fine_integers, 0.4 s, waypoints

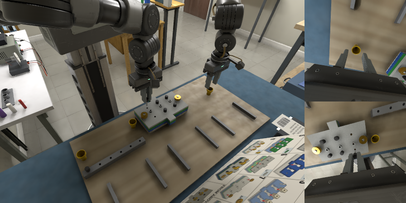R 446 -15 111, 0 0 -100, -15 -99 0, 12. L 549 292 72, 0 0 -100, -13 -99 0, 42. Camera 799 -312 554, -52 48 -71, 68 73 -1
44645,-1451,11120,31323,-2325,-23,1164,54887,29186,7174,-31324,2014,61,4235

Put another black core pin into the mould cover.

44644,-1347,10389,31310,-2319,-13,21,54889,29117,7200,-31320,2015,62,4235
